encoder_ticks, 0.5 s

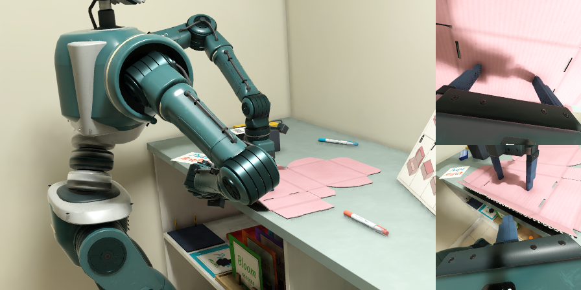R joints 28 60 -97 137 -38 -44 77, 273 -74 824, 62 60 -50, 70 -72 0, 0. L joints 101 4 -131 95 100 -49 78, 404 10 815, 1 0 -100, -10 -100 0, 110. Torso joints 393. Base. Camera -323 -1408 1338, 38 89 -25, 91 -41 -8
2361,2728,948,3609,1621,1547,2924,0,3199,2096,555,3134,3183,1488,2933,110,393,0,0,2048

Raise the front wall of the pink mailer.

2427,2755,966,3620,1711,1579,2904,0,3191,2096,551,3132,3180,1494,2932,110,393,0,0,2048
